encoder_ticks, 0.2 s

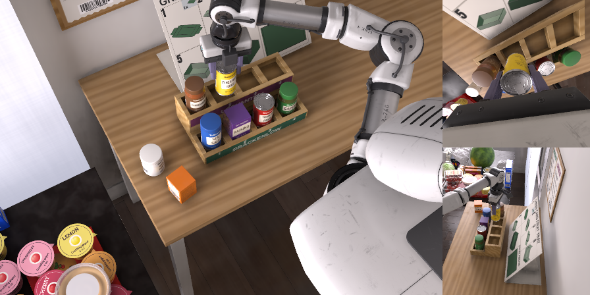R joints 58 111 -80 104 -67 94 67, 709 -21 1015, -1 0 -100, -33 -94 0, 51. Torso joints 586. Base. Camera 71 437 2067, 39 -27 -88, -57 -82 0
2710,3310,1133,3226,1285,3119,2815,51,586,0,0,2048

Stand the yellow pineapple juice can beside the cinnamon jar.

2699,3301,1117,3211,1266,3105,2809,46,586,0,0,2048
